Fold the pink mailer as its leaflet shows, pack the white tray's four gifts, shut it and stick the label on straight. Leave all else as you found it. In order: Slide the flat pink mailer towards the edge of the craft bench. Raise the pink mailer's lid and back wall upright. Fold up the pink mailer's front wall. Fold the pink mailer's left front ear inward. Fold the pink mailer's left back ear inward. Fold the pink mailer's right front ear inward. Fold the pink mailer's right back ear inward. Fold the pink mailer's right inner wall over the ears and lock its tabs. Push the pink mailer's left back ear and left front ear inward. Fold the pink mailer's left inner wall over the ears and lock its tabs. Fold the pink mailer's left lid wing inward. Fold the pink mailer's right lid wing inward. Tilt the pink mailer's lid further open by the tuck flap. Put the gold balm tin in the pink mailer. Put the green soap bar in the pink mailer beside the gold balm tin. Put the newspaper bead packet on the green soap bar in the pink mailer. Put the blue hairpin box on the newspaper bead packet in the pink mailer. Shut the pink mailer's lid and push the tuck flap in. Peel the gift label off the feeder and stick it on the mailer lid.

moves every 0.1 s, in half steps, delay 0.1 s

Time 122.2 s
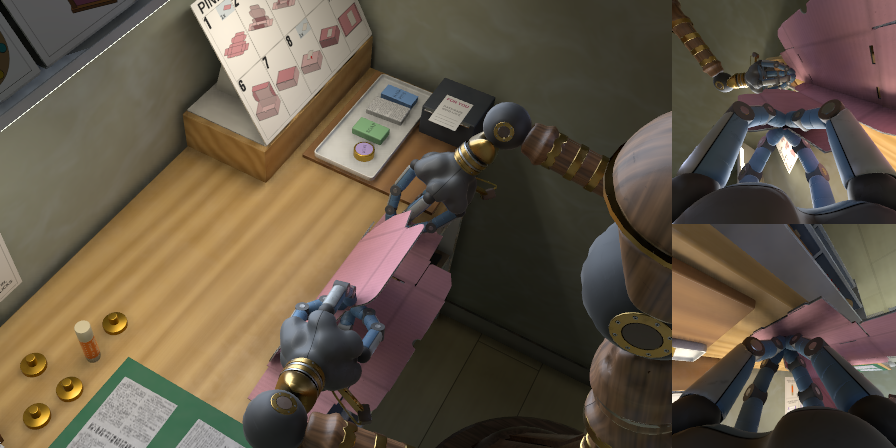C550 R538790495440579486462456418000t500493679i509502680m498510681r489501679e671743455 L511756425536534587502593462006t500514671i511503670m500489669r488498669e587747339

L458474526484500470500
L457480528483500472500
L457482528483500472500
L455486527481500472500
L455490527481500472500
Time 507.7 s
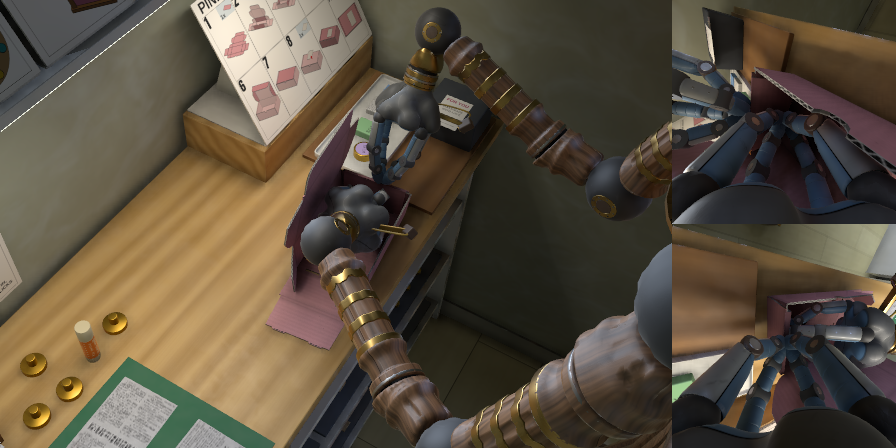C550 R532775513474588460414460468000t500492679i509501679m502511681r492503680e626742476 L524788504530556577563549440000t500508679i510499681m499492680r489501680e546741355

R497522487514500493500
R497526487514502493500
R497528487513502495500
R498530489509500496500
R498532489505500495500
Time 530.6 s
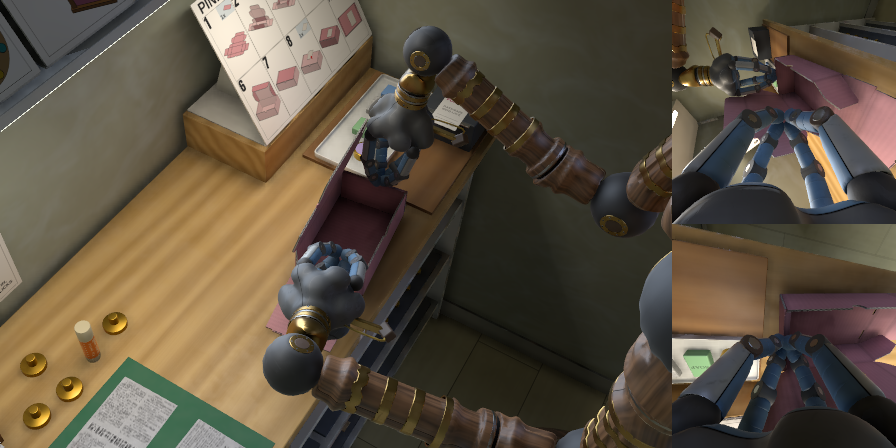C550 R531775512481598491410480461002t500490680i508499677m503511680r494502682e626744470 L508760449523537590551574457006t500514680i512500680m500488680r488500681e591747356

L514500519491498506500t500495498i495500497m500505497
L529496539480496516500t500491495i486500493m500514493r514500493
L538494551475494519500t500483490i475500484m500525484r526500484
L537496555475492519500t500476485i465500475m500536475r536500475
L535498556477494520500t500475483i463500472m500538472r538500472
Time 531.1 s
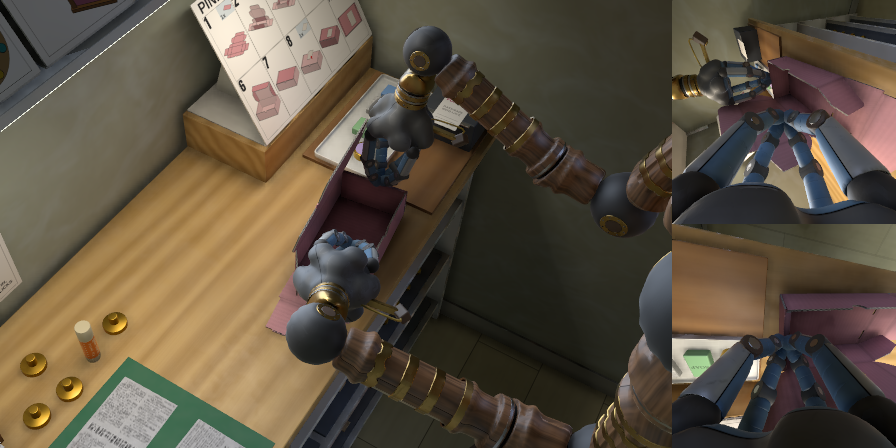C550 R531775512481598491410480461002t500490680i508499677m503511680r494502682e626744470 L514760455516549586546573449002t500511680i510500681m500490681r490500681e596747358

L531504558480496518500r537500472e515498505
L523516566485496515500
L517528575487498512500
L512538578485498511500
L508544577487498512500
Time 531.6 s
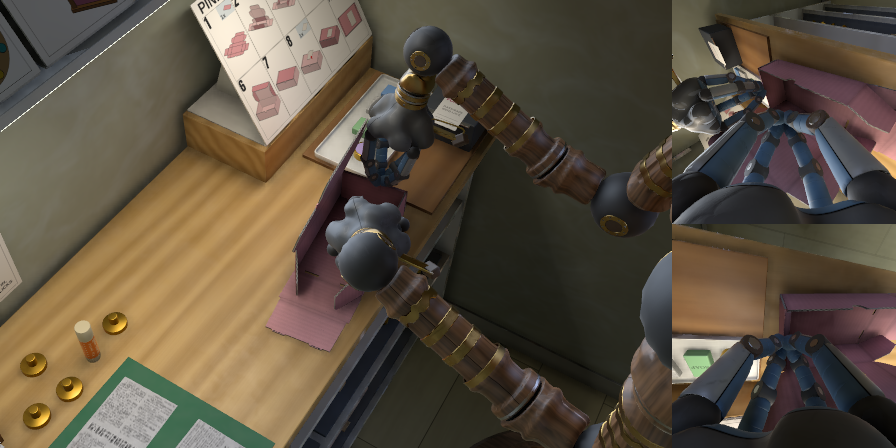C550 R531775512481598491410479461002t500490680i508499677m503511680r494502682e626744470 L521763472505565576537570438000t500510679i509500680m500491680r491500680e595747357

L505548573492500507500
L500550566498504502500
L497554563502506500500
L497556561502506500500
L496552556502506498500e426484513
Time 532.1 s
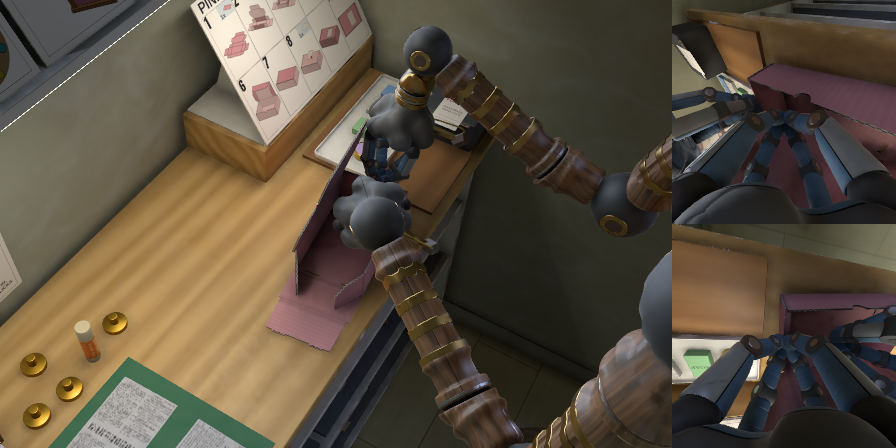C550 R531775512481598491410480461002t500490680i508499677m503511680r494502682e626744470 L523776491502570571531567433000t500510679i509500680m500491680r491500680e566747350

L496544546502506498500
L496528528
hold
hold
hold
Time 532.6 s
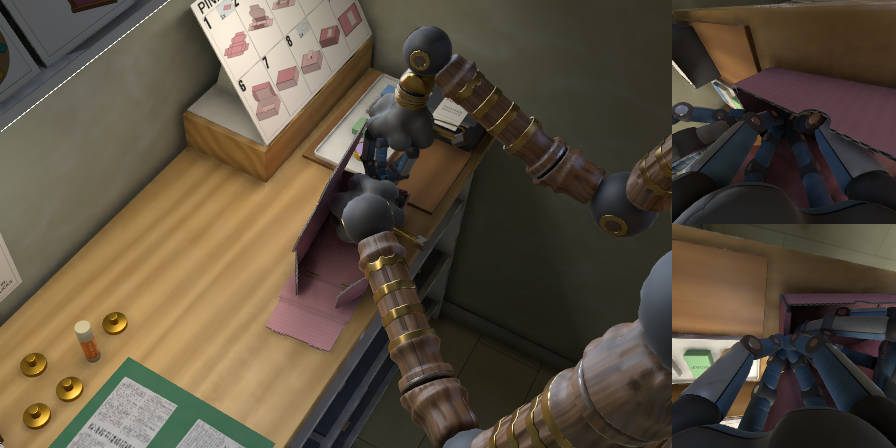C550 R531775512482598491410480461002t500490680i508499677m503511680r494502682e626744470 L522785501505570572529568432000t500510679i509500680m500491680r491500680e552744353

hold
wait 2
L500504500
hold
L500502502
hold
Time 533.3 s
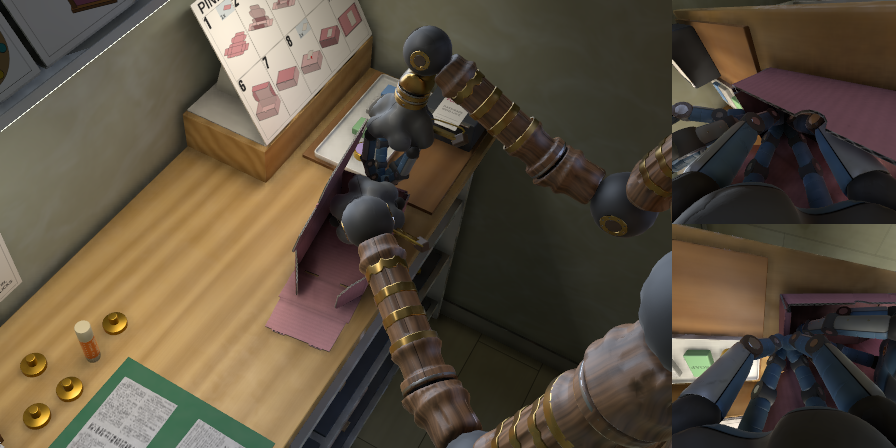C550 R531775512481598491410480461002t500490680i508499677m503511680r494502682e626744470 L523785500505569572529568433000t500510679i509500680m500491680r491500680e553744353

hold
L499504504499496487500
L499504504497492477500
L497506505496492472500
L499506506496492471500
L499506506498490471500
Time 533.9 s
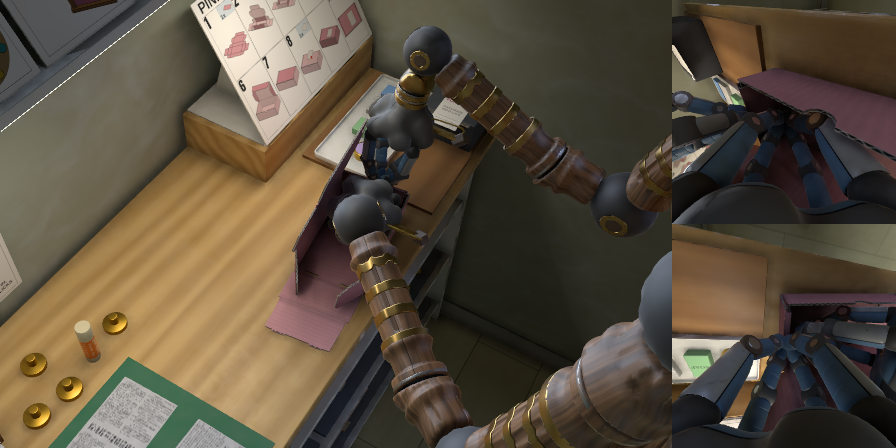C550 R531775512481598491410480461002t500490680i508499677m503511680r494502682e626744470 L523786501511570571541562433000t500510679i509500680m500491680r491500680e550743354

L500508508498490473500
L503510515497492477500
L504510519497494483500
L503510513
L501504506
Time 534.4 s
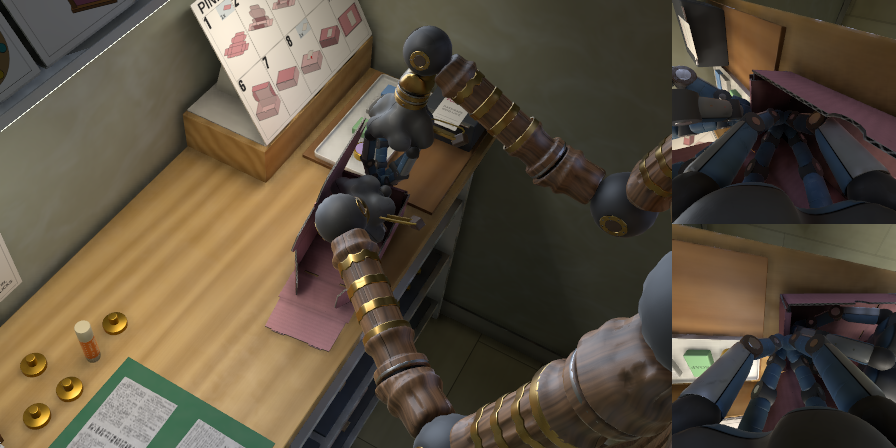C550 R531775512481598491410480461002t500490680i508499677m503511680r494502682e626744470 L524787504521568571560548436000t500510679i509500680m500491680r491500680e544740357

hold
hold
R506554493493500494500
R505552495486498497500
R505550497482498496500
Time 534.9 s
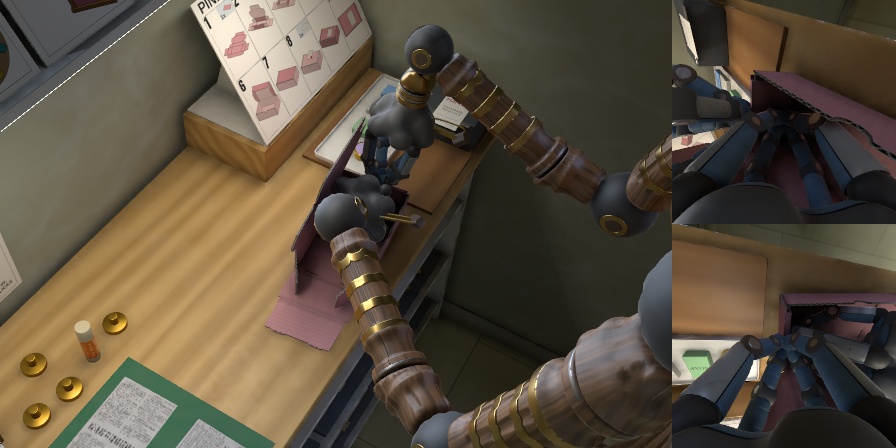C550 R531775512480597489411477461002t500490680i508499677m503511680r494502682e627744470 L524787504522567571560548436000t500510679i509501680m500491680r491500680e544740358

R505546497482498496500
R505544495484498497500
R506540493484498499500
R504536493484498499500 L501502504
R504532493484498499500
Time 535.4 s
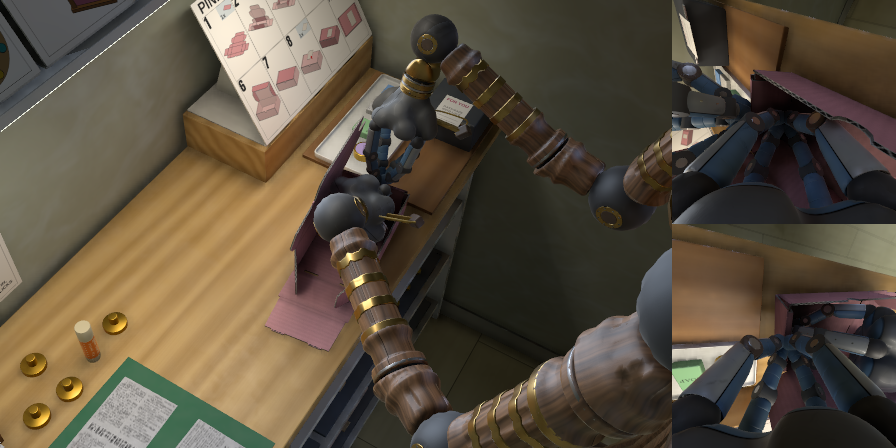C550 R531775513476593474413467464002t500490680i508500678m504512681r495503682e626743473 L524788504522568570560548436000t500510680i509501680m500491680r491500680e544740357

R504530491484498499500 L503502505
R504526491484496501500
R504524493484496501500 Lt500475483
R504522493484498501500 L503502505
R504520493484498501500
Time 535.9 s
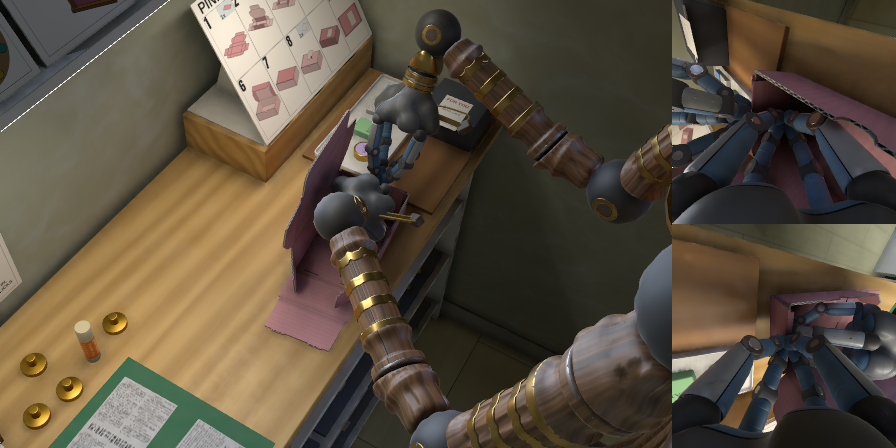C550 R531775514472588461415458468002t500491680i509500678m505513681r495503682e626742475 L524788504522568570560548436000t500510680i509501680m500491680r491501680e544740358

R504518491485496501500
R502516490490498500500
hold
Rt500525483i469500478m496462473r537497474
Rt500521487i475500483m496467478r531497480
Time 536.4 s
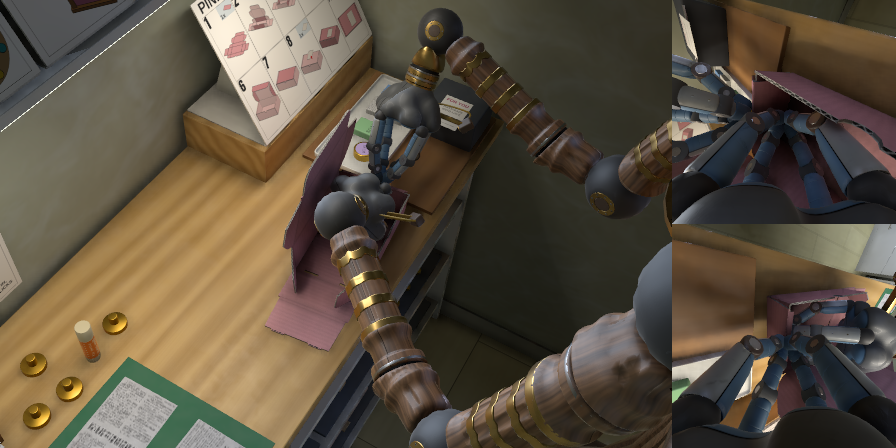C550 R532776514470583453417453471002t500490680i508500678m504513681r495503682e626742477 L524788505522568570560548436000t500510680i509501680m500491680r491501680e544740358

R502516488501498496500t500517490i480500488m496473483r525497485
R501514486508498493500t500513493i485500492m496479488r519497490
R501514486512500490500t500509495i491500496m496485492r512496494
R499514485517500489500t500509495i491500496r511496494
R499516485517500489500t500510495i490500495m496483491r510496491
R499518485517502489500t500511494i488499494m496481490r512496490
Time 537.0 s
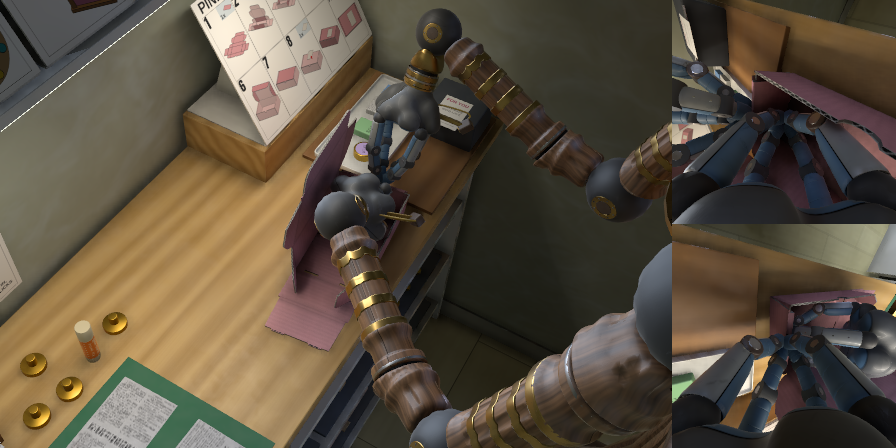C550 R532775514473588461415459467005t500490681i509501679m504514682r494504682e626742476 L524788505522568570560548436000t500510680i509501680m500491680r491500680e544740358

R499520485517502489500t500512493i487499493m496480489r516496491
R499520485517500489500t500510494i490499494m496482490r516496494
R499522487517502489500t500509495i492499496m496484492r513496496
R499526485517502489500
R501530488516502491500i491500496m496483492r510497491
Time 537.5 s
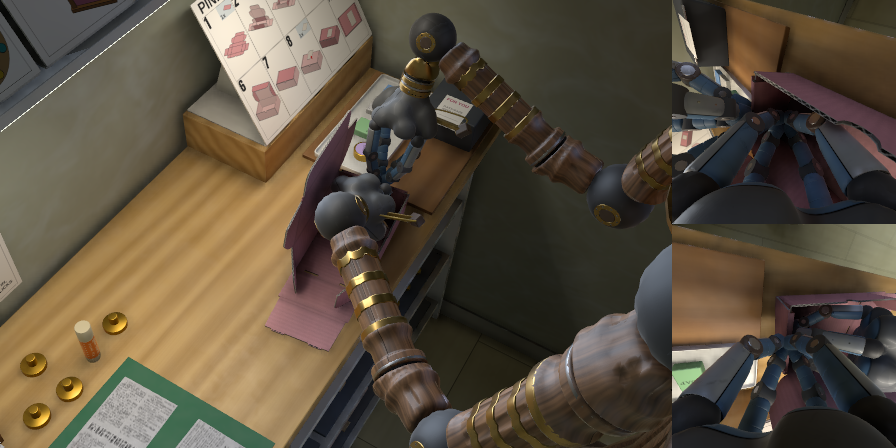C550 R532775513478595476412470464005t500489681i509500678m504514682r493503682e626743473 L524788505522568570560548436000t500510680i509501680m500491680r491500680e544740358

R500534490512500492500t500511494i490500495m496482491r512498490
R502536492508500493500t500512493i489500494m496481490r513498489
R501538494506502493500t500513493i488500494m496480489r519498492
R501540494504502493500t500511494i491500496m497483491r516498495
Rt500512494i489500495m496481490r512497491
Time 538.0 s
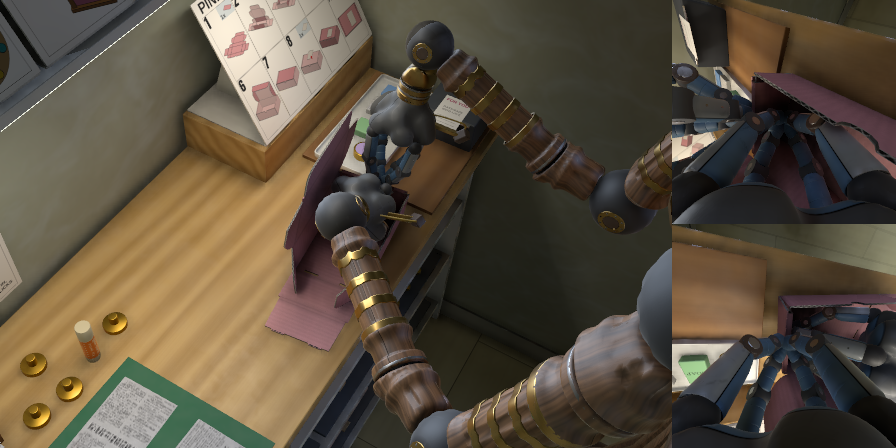C550 R531775512480597485411476462005t500489681i508500678m504514682r493503681e626743471 L524788505522568570560548436000t500510680i509501680m500491680r491500680e544740358

Rt500513493i488499493m496479488r512497489
Rt500514492i487500493m496479488r515498487
Rt500515492i486500493m496478488r521498491
R503540495t500516491i485501492m496477487r523498491
Ri484500491m496476486r523498489
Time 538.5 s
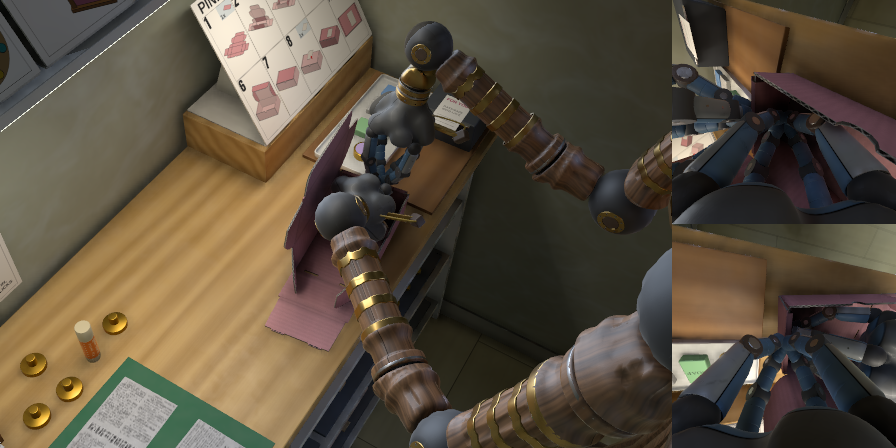C550 R531775512481597485411476462005t500489681i507500677m504513682r493502681e626744471 L524788505522568570560548436000t500510680i509501680m500491680r491500680e544740358

R503536495t500517490i483500490m496474485r522498485 L500500500
R503532495t500518489i482500489m496473484r521498482 L499500496
R503528495t500519488i481500488m496472483r525498483 L497500493
R503522495t500520488i480500487m496471482r528498484 L499500494
R503518495t500520488i479500487m496470481r530498484 L501500496
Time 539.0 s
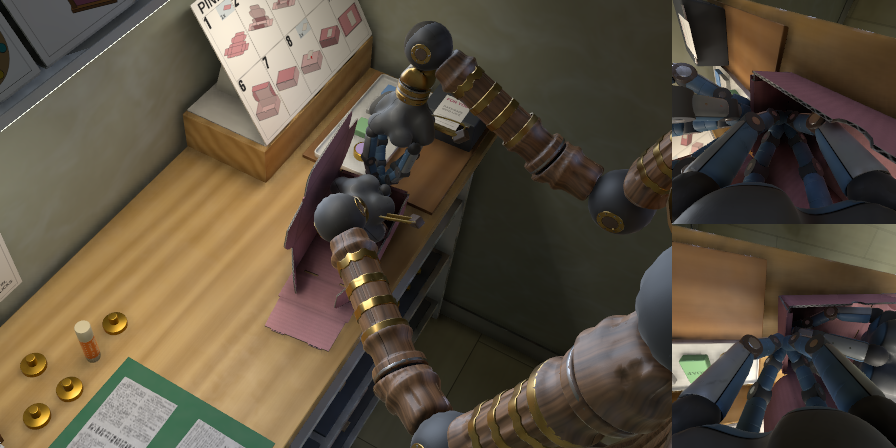C550 R531775512481597485411477462004t500489681i507500677m504513681r492502681e626744471 L524788504522568571560548436000t500510680i509501680m500491680r491500680e545741357

R503512495t500521487i478500485m496469480r530498482 L501500496
R501508494i477500484m496468479r531498480
R501504494t500523486i475500483m496467478r533498479
R503500495t500523485m496466477r534498478
R503496495t500524485i473500482m496465476r535498477
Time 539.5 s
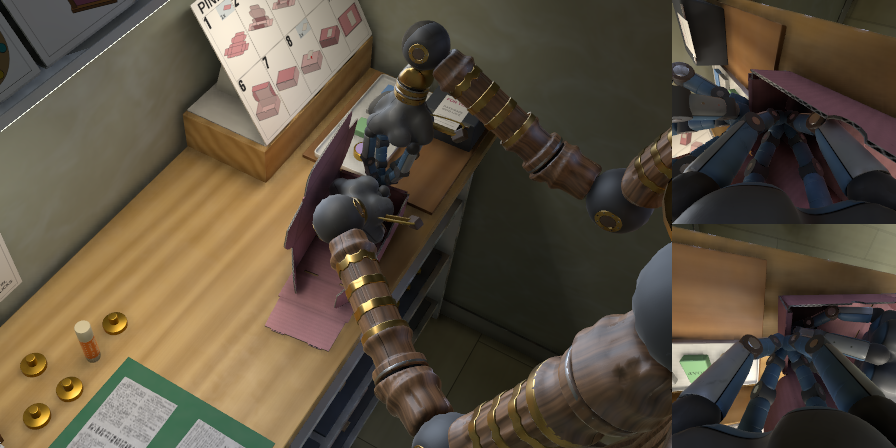C550 R531775512482597485410478462004t500489681i507500677m504513681r494502682e626744471 L523788504522568570560548436000t500510680i509501680m500491680r491500680e545741357

R503490497t500525484i472500480m496464475r536498476
R500486498i471500479m496463474r537498475
R500488498t500526483i470500478m496462473r538498474
R500490498t500527482i469500477m496461472r539498473
R502488498m496461471r540498472 Lt500481488i471499480m500530480r530500480
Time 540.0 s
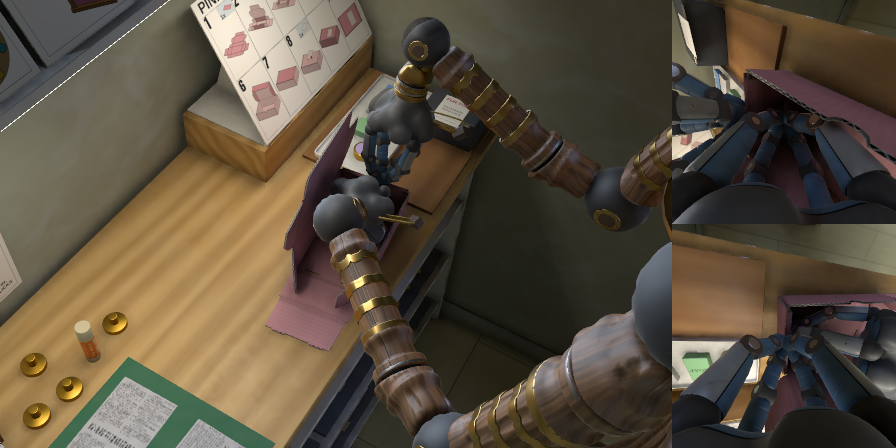C550 R531773512483598486410479462003t500489681i508500678m504512681r494502682e625743472 L523788504522568570560548436000t500510679i509501680m500491680r491500680e545741357

R503490497m496461471r534498469 L502500498t500480487i469499479m500531478r531500478
R501494496 Lt500478485i466500476m500534475r534500475
Lt500475483i463500472m500537472r537500472
Rr534498471
Rt500527482r534498472
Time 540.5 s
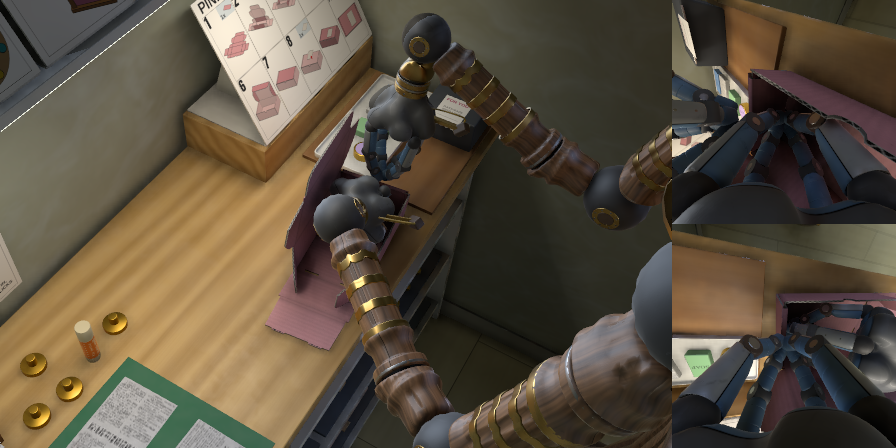C550 R531771512483598486410479462003t500489680i507500677m503512681r493502680e625743472 L524788504522568570560548436000t500510679i509500680m500491680r491500680e546741357

Rr534498473
hold
L501498496
Ri469500477 L503496495
L503496495
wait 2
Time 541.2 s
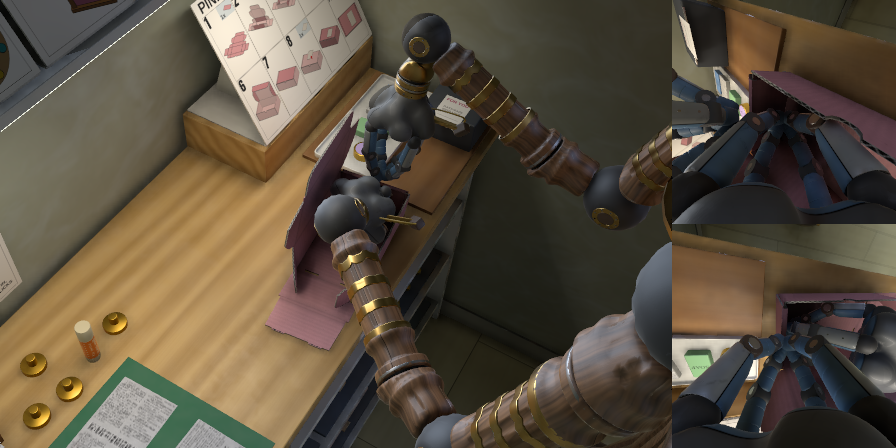C550 R531771512483598486410479462003t500489680i507500677m503512681r493502680e625743472 L524788503522568570560548436000t500510679i509500680m500491680r491500680e546741356

L496476471505500507500
L490454441507498514500
L490446430507494514500
L491446435506490511500
L492444439502488509500
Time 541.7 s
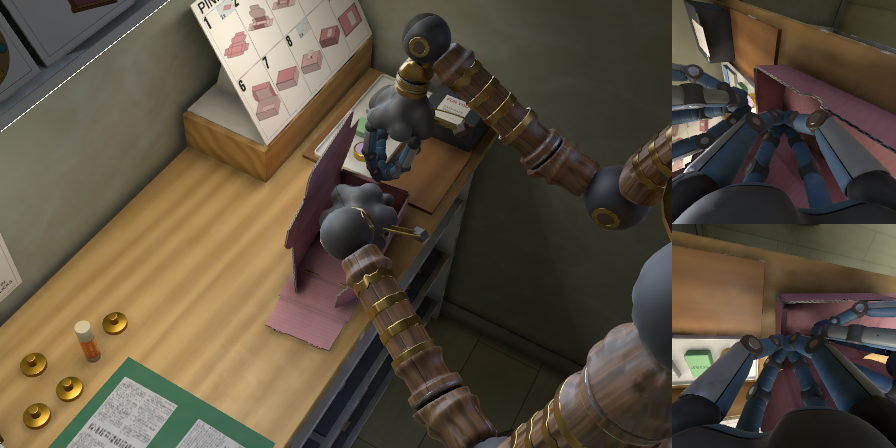C550 R531771511483598486410479462003t500489680i507500677m503512681r493502680e625743472 L521778491514565574557556440000t500510679i509500680m500491680r491500680e562746351

L497444438501488504500
L498448432504492501500
L500454424507500497500e583496522
L499458420507504495500
L495464419507506495500
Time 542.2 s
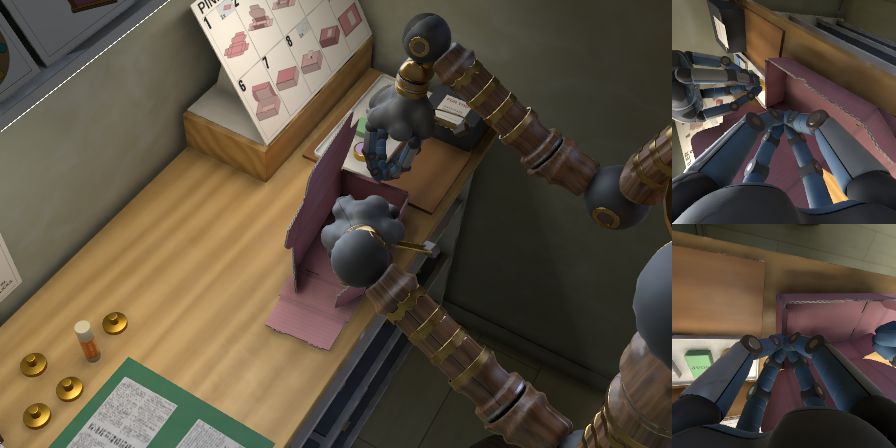C550 R531771512483598486410479462003t500489680i507500677m503512681r493502680e625743472 L520764473508562578560560447000t500510679i509500680m500491680r491500680e591747355

L481478424507510495500
R501496496 L465492431508512493500
R501490478496504501500 L449502432508516493500
R500482459491508504500 L440508428508518493500
R497486456489508504500 L439512432508518493500
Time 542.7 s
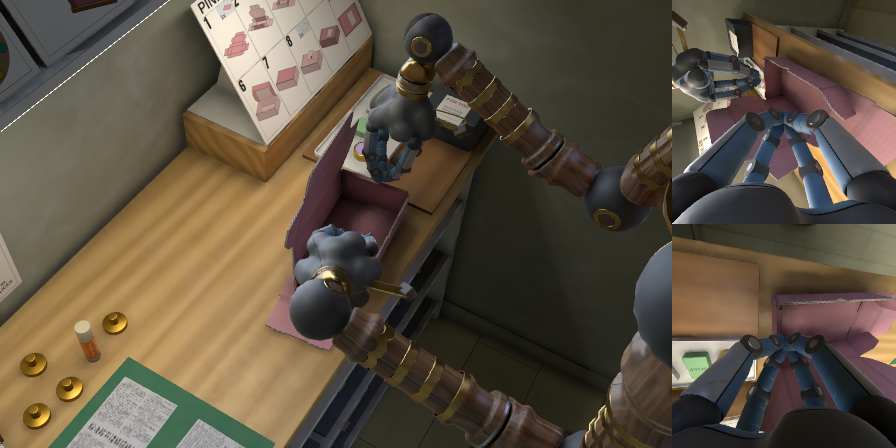C550 R531770509482597484409477465003t500489680i507500677m503512681r493502680e625743472 L511760454519555581557561445000t500510679i509500680m500491680r491500680e591747355

R492494460489506504500 L440514438506518493500
R486506460493504503500 L438518454503520495500
R484518460496504501500 L434526472502520498500
R482524461496502501500 L430536493500520500500
R481526465497502503500 L427540509500518500500e367470462
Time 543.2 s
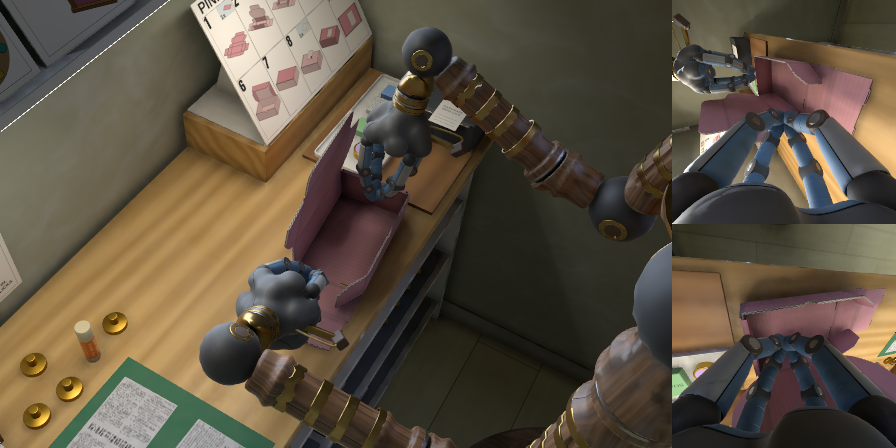C550 R528771497479595478408473471003t500489680i507500677m503512681r493502680e626744467 L494766442536550579549561438000t500510679i509500680m500491680r491500680e566747345

R481530472498502502500 L433544525500514500500
R483534476498502502500 L449550538500508500500
R481536482 L466552552500504502500
R486538487 L478550557
R493524492 L490532539
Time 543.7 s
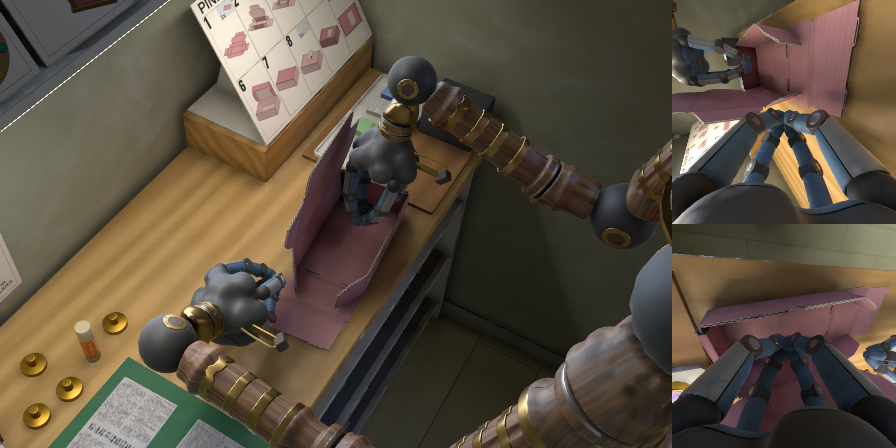C550 R522781490478595477408472473003t500489680i507500677m503512681r493502680e627745464 L479779451545550574542561433000t500510679i509500680m500491680r491500680e536738341

R500508498 L499512514
hold
hold
hold
hold
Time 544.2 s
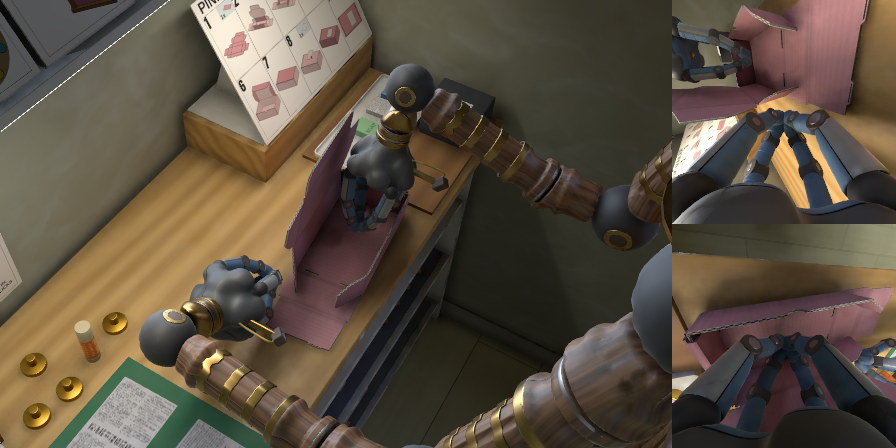C550 R521783490477595477408471473003t500489680i507500677m503512681r493502680e627745463 L478782455544550575543561434000t500510679i509500680m500491680r491500680e533736344

L503498503
R502498502 L503498503
hold
hold
hold
L511504506
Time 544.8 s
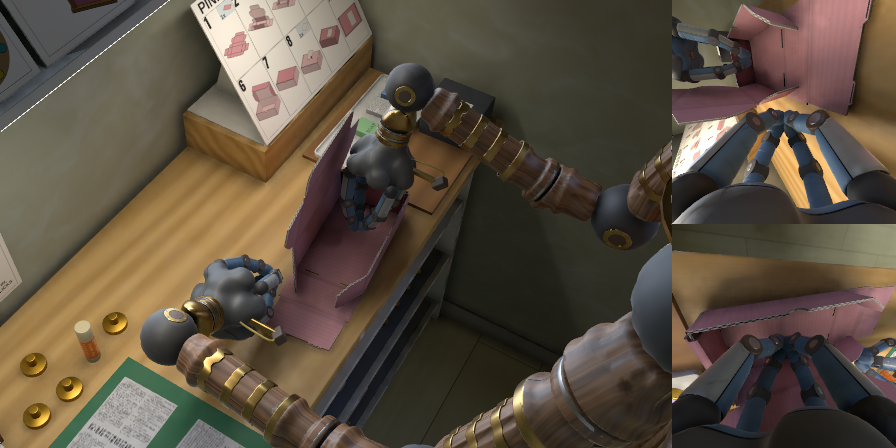C550 R521783490477595477408471473003t500489680i507500677m503512681r493502680e627745464 L478783455544550575543561434000t500510679i509500680m500491680r491500680e533737344

L520508512
L523510515
L522510511
R502500498 L524506501500498500500
L524502493500496500500
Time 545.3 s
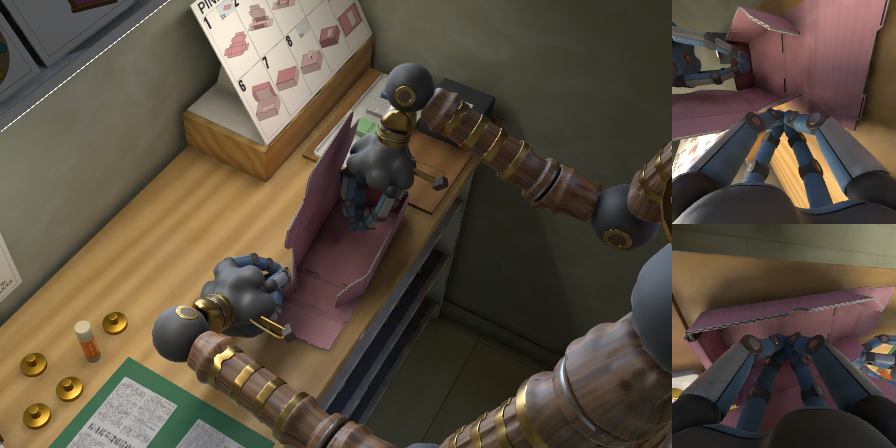C550 R521783490477595477408471473003t500489680i507500677m503512681r493502680e627745464 L482785458544550574543561433000t500510679i509500680m500491680r491500680e536738345

R505498497 L523500488500492500500
R507498497 L523498487500490500500
R506500499 L524498485500490500500
R506500499 L521500486500490500500
L521500488500490500500
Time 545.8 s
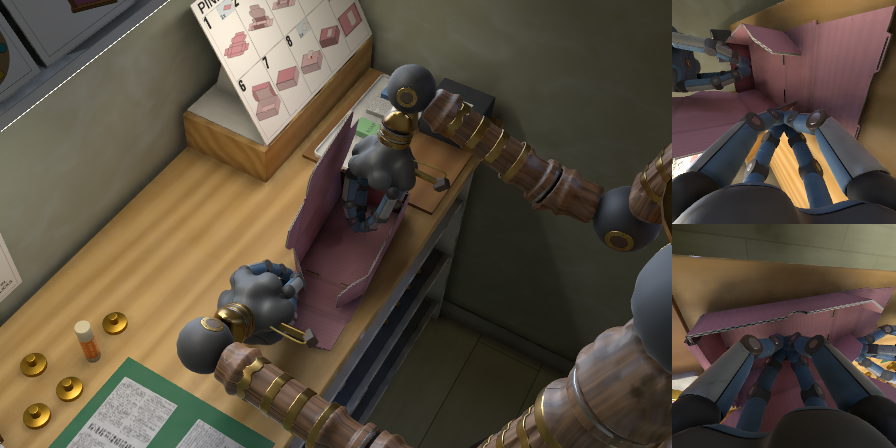C550 R522783490477595477408471473003t500489680i507500677m503512681r493502680e628746463 L488785455538551578548561437000t500510679i509500680m500491680r491500680e548743344

R504500499 L521498488500492500500
R505500497 L521498490500492500500
R505498497 L518498492500492500500
L513498495
hold
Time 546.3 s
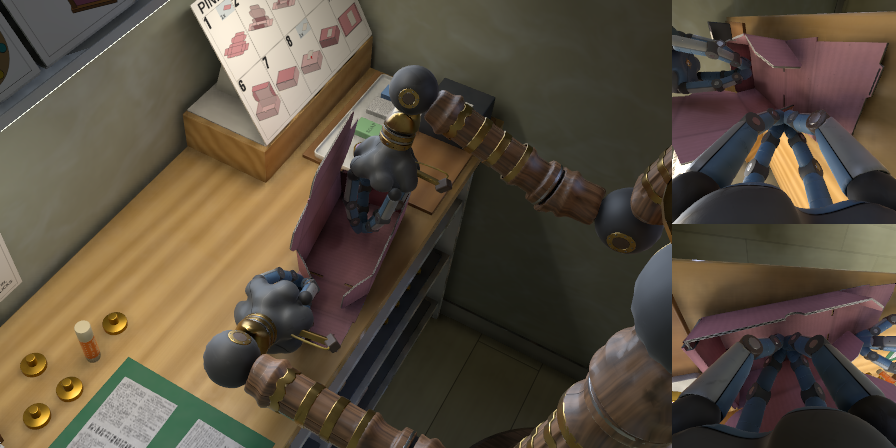C550 R523783489477595477408471473003t500489680i507500677m503512681r493502680e628746462 L493785452531550581553561441000t500510679i509500680m500491680r491500680e562747345

hold
hold
hold
hold
R505498497 L502496498
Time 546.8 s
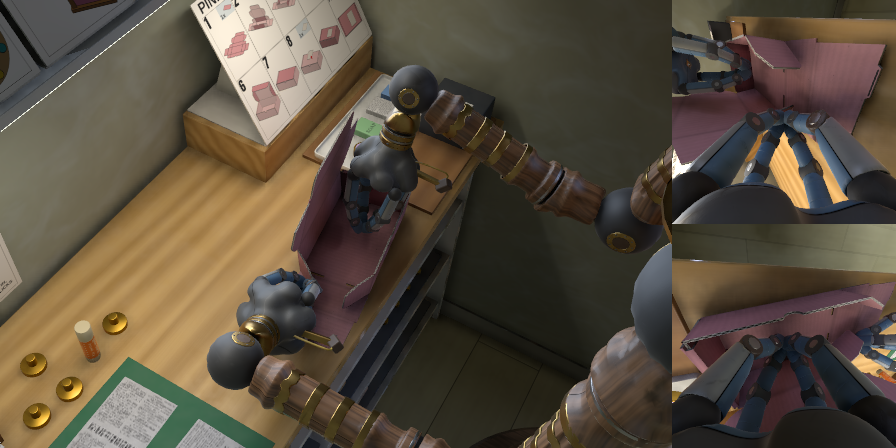C550 R523783489477595477408471473003t500489680i507500677m503512681r493502680e628746462 L493785452531551581553561441000t500510679i509500680m500491680r491500680e563747345

hold
hold
hold
R502500490
R502500480
R503500474
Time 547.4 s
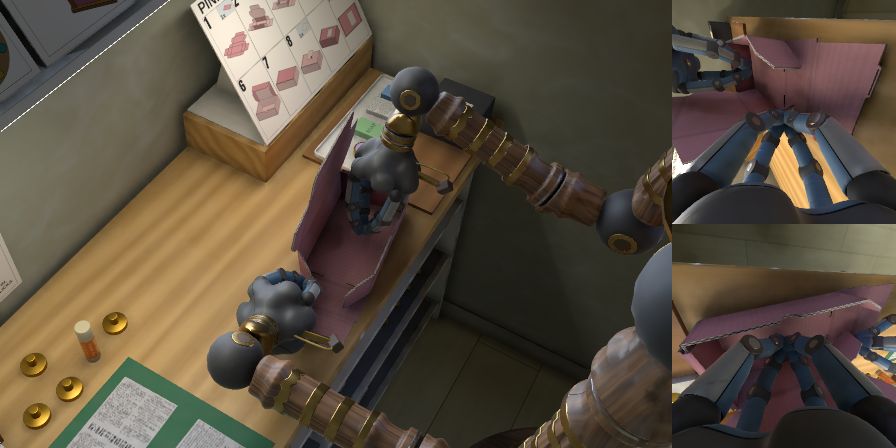C550 R523783488477595477408471473003t500489680i507500677m503512681r493502680e629746462 L493785452531551581553561441000t500510679i509500680m500491680r491500680e563747345

R503498474
R503498476
R503500476
R507500479
R512500484
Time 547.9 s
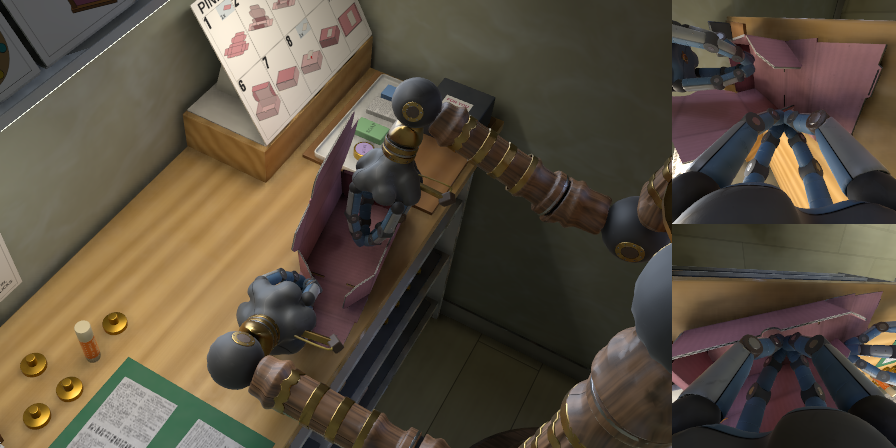C550 R524783481477595477408471473003t500489680i507500677m503512681r493502680e630747458 L493785452531551581553561441000t500510679i509500680m500491680r491500680e563747345

R515498489
R516498491
R518498494
R518498494
R518498494
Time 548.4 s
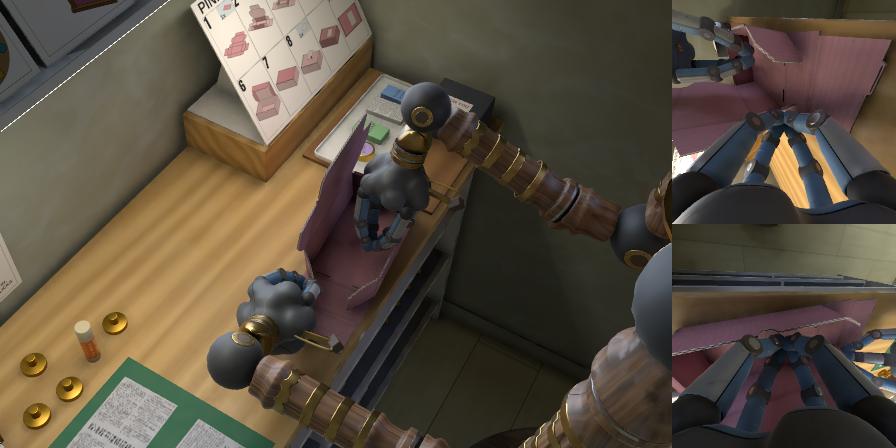C550 R527783478477595477408471473003t500490680i507500677m503512681r493502680e633747455 L493785452531551581553561441000t500510679i509500680m500491680r491500680e563747345

R518498494
R518498494
R515500495
R511500496
R506500499
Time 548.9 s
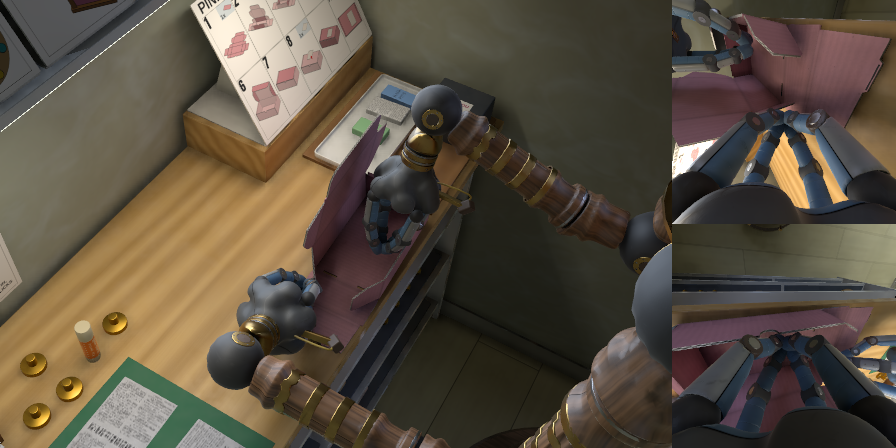C550 R531783477477595477408471473003t500490680i507500677m503512681r493502680e636748451 L493785452531551581553561441000t500510679i509500680m500491680r491500680e563747345

R504500509
R502502521
R500504529
R497508532
R487510532
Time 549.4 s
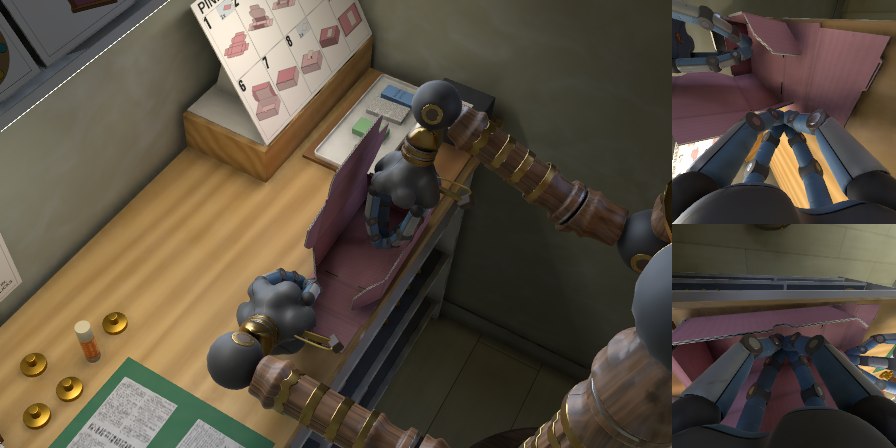C550 R532784482477595477408471473003t500489680i507500677m503512681r493502680e636748453 L493785452531551581553561441000t500510679i509500680m500491680r491500680e563747345

R480510526
R487504514
R497500503
hold
hold
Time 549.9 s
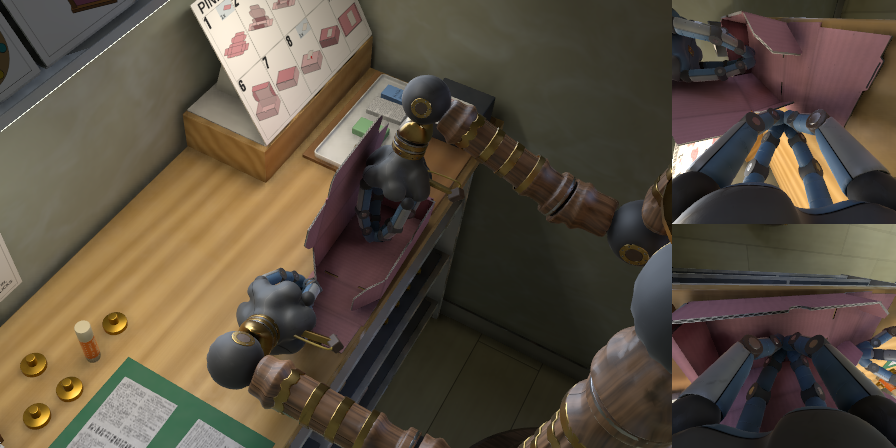C550 R528786486478595476408471473003t500489680i507500677m503512681r493502680e633747457 L493785452531551581553561441000t500510679i509500680m500491680r491500680e563747345

L497498503500512500500
L490500510500524500500
L485500513500526500500e399470487
L488498516500526500500e403468494
L493498515500522500500
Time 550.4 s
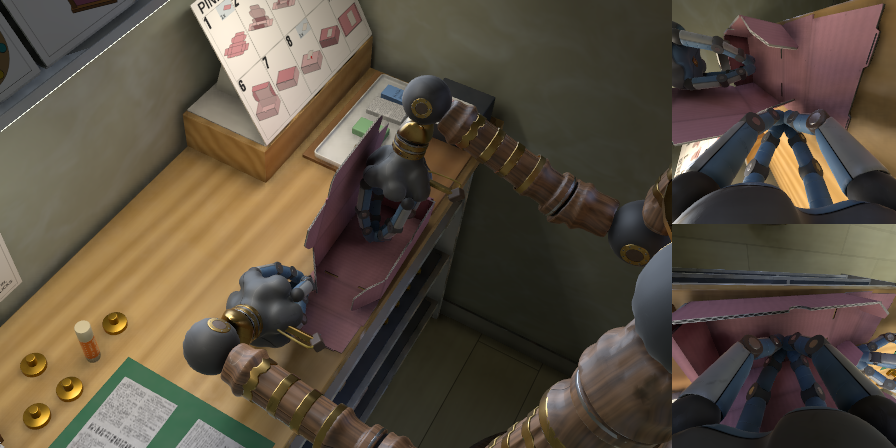C550 R528786487477595477408471473003t500489680i507500677m503512681r493502680e633747457 L491785454543551575543561434000t500510679i509500680m500491680r491500680e549743343

L496498518500516500500
L500498520500508500500
L505498524
L508498528
L508498528
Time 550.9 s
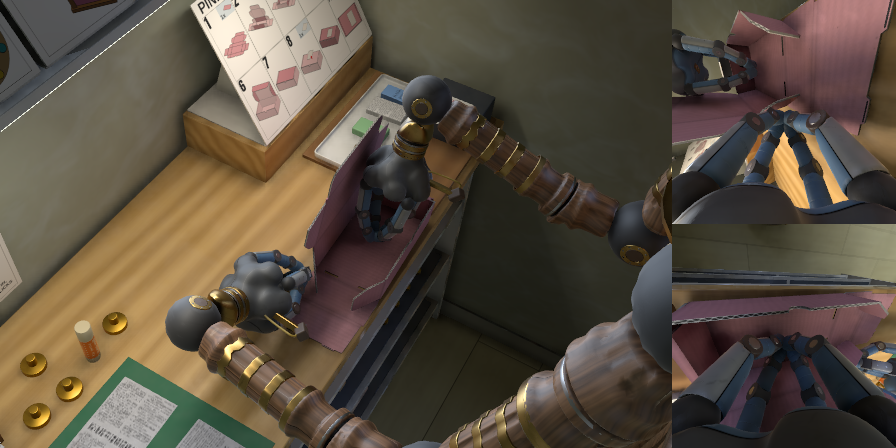C550 R528786486477595477408471473003t500489680i507500677m503512681r493502680e633747457 L491785460551550570536561429000t500510679i509500680m500491680r491500680e536738345

L512498513500498500500
R504500501 L515498495500496500500
R508500500 L517498485500494502500
R511498498 L517498485502492502500
R511498498 L517500487502492500500
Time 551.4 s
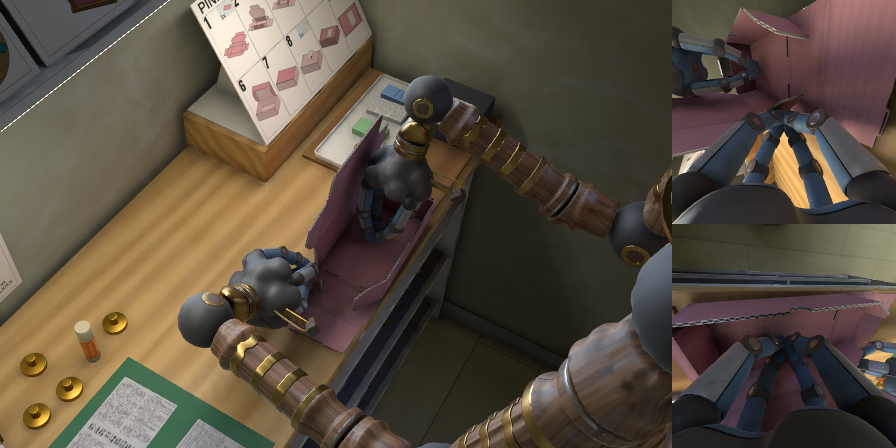C550 R529786487477595477408471473003t500489680i507500677m503512681r493502680e633747456 L494785461548551571538561431000t500510679i509500680m500491680r491500680e540740346

R510498500 L517500489500492500500
R508500500 L515498489500492500500
R508500500 L515498489500492500500
R508498500 L515498489500494500500
R506498499 L514500491500494500500
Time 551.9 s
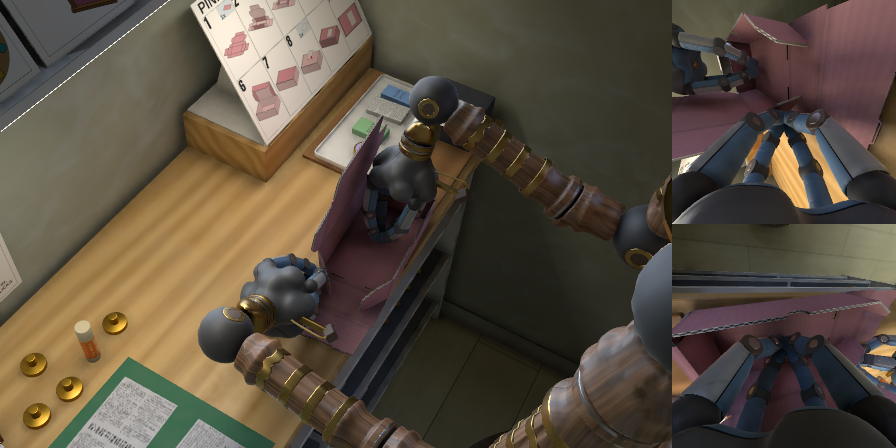C550 R531786486477595477408471473003t500489680i507500677m503512681r493502680e635747455 L498785458542551575543561434000t500510679i509500680m500491680r491500680e552744345

hold
hold
hold
hold
hold
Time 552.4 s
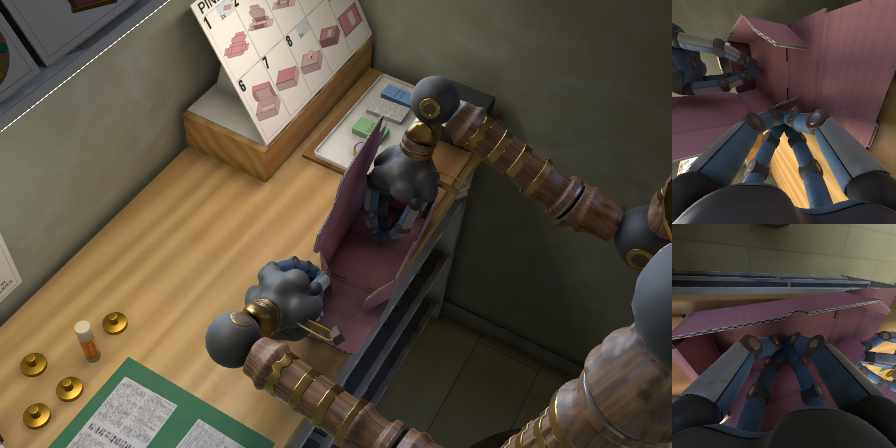C550 R532786486477595477408471473003t500489680i507500677m503512681r493502680e635747454 L499785457541550576545561435000t500510679i509500680m500491680r491500680e556745345

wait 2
Le498498508
hold
Le501500513
hold
Le503502513
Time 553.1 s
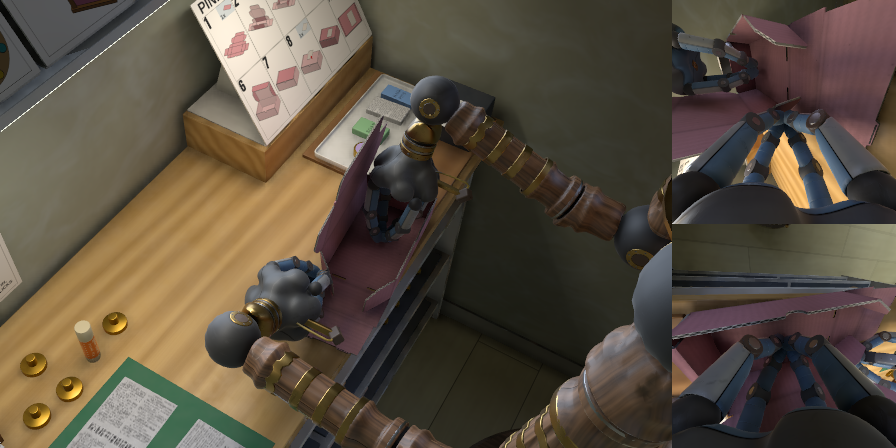C550 R532786486477595477408471473003t500489680i507500677m503512681r493502680e635747454 L499785457541550576545562435000t500510679i509500680m500491680r491500680e557745347

hold
Le502500511
R502498500
Le502500511
R503502497 L505498495500498500500
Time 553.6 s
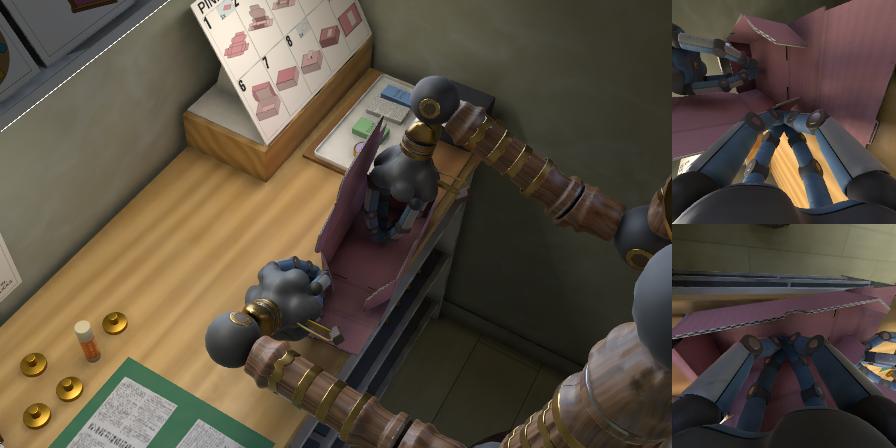C550 R532786487477595477408471473003t500489680i507500677m503512681r493502680e635747454 L499785457541550576545562435000t500510679i509500680m500491680r491500680e559745349

R506506493500498500500 L512498492500496500500
R503508495 L513498488500496500500
R500510500 L515500487500496500500
R499512504
R501514504 L505500497
